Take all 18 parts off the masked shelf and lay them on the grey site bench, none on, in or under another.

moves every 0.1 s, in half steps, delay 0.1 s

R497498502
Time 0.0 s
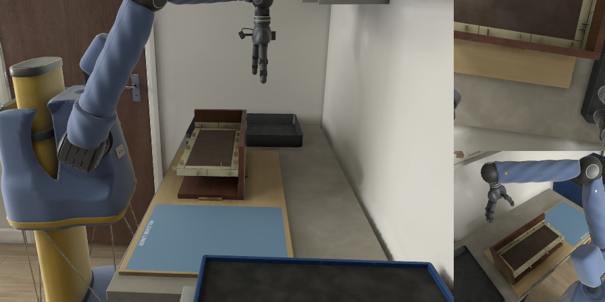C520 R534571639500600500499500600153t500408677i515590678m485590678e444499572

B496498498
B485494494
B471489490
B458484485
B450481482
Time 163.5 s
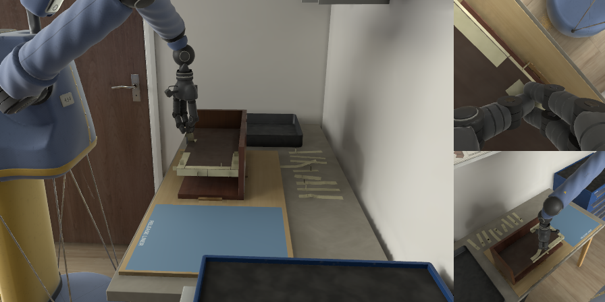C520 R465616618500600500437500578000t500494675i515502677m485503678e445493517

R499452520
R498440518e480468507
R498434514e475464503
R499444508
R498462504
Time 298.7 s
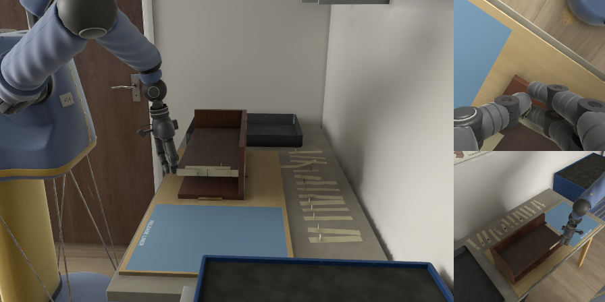C520 R454638572515599499458508590000t500490676i515507678m485507678e428508477

Rt500509496i500493497m500491496
hold
Rt500510495i500493497m500490496
R498498504t500513494i500491496m500488495
R495498503t500515493i500489495m500486494
R491496504t500517491i500488494m500485493
R489498505t500519490i500487493m500484492
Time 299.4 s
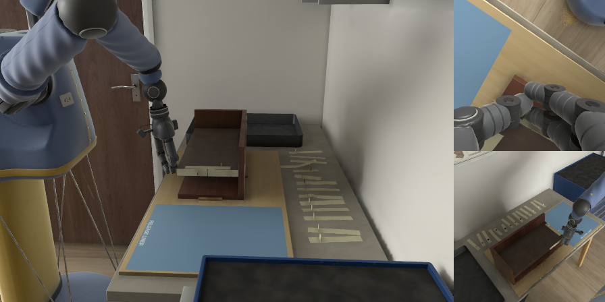C520 R454638572515599499458508590000t500493675i515503676m485505678e428508477

R486498508t500520489i500486493m500483491
R483496507i500485493
R481496508501500504500m500483491
R479496512500500507500
R476496514501500512500t500519489
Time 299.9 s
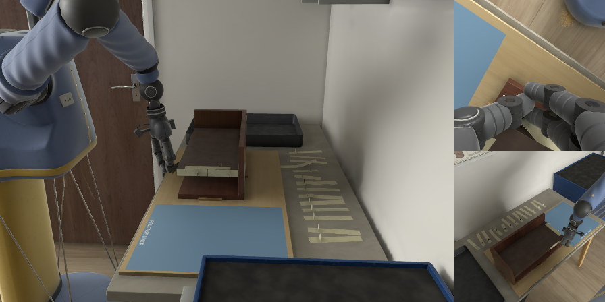C520 R451638574513599499458506590000t500494675i515503677m485504677e429508479

R471496518501500516500
R467498516501500519500
R470498516501500519500m500484492e506500508
R473498517501500519500t500517491i500487493m500486493e507502507
R473494517501500519500t500519489i500485492m500484492
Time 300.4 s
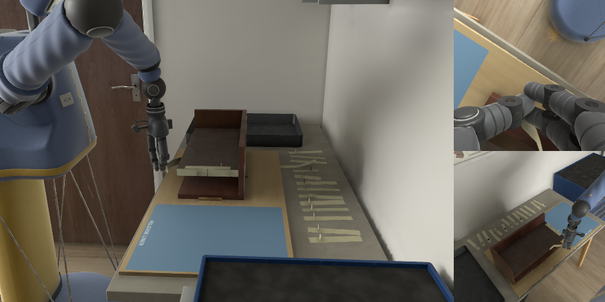C520 R443638578499600500457499590000t500495675i515503677m485503677e431507481

R471486515500500522500
R471476515501500519500t500517490i500487493m500486493
R475460513500500514500t500518490i500486493
R480448509501500512500t500519489i500485492m500485492
R487452506e477478492
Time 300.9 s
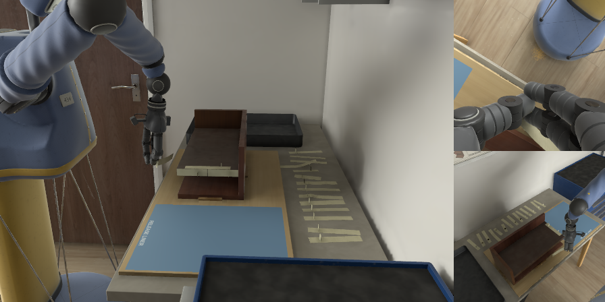C520 R437633581485599501458493590000t500495674i515503676m485503677e431506482

R493466505e481482494
R497482502t500517491i500487494m500486494
Rt500512494i500491496m500491496
Rt500507497i500495498m500495498
hold
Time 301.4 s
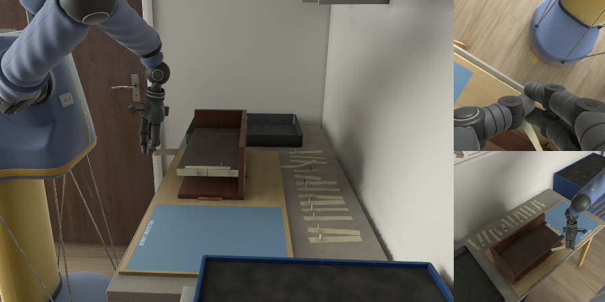C520 R435626582482598501458491590000t500495675i515503677m485503677e428501482

R498496504t500506497i500495498
R500486503t500505497i500496498m500496498
R503472498t500504498i500497499m500497499
R513452491500504500500t500503499m500498499
R523434484500506497500i500498499e455476473
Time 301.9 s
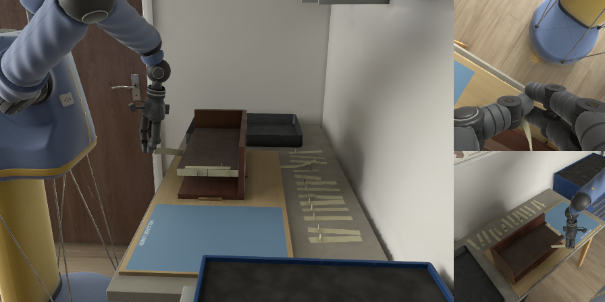C520 R436622581482598501458491591000t500494675i515504677m485504678e424499480

R537426472502510496500e443476464
R551422462502516496500t500503499m500499499e439484457
R564430453504522495500m500498499e444498454
R573442447504524495500t500504498i500497499m500497499e452506456
R579452445505524494500t500505498i500496499e460512460
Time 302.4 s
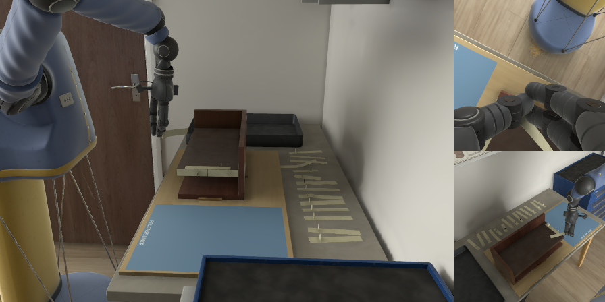C520 R450603571486599507472489595000t500494675i515505677m485505678e409496469

R580460444505526494500t500506497i500495498m500496498e458498471
R584468442505526494500m500495498e460488481
R585472441505526494500t500506497e470498482
R586478438507524495500t500507497i500495498e483516480
R587484437507524495500e493522480
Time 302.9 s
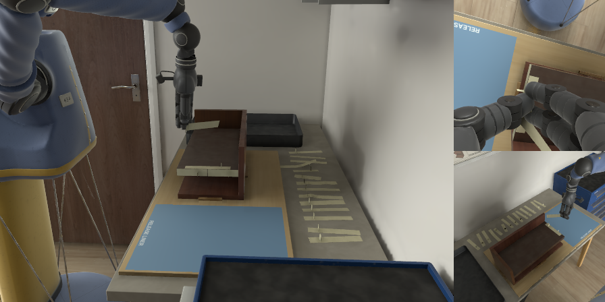C520 R473594555493598516494483598000t500494675i515504677m485504678e401496463

R589490438507526495500e500524483
R590492440507526495500e504526485
R588498441507524495500e509526489
R590500440507526495500e513526491
R590504440508526497500e519538489
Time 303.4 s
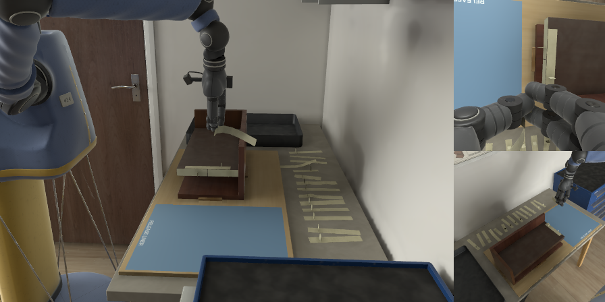C520 R497593537499597525516475596000t500494675i515504677m485505678e402502460

R590508440509524496500
R591514439510524498500
R589516443509524499500
R589520445509526499500
R589524445510526498500e537534508
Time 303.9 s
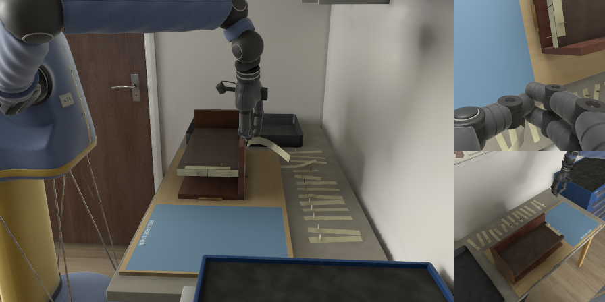C520 R521596521506594534537467587000t500494675i515504677m485505678e410511460

R587528447510524498500e540534511
R587532447512524499500e546540514
R587540449512524499500e553548517
R584546453512524499500e555552520
R581552456511524502500
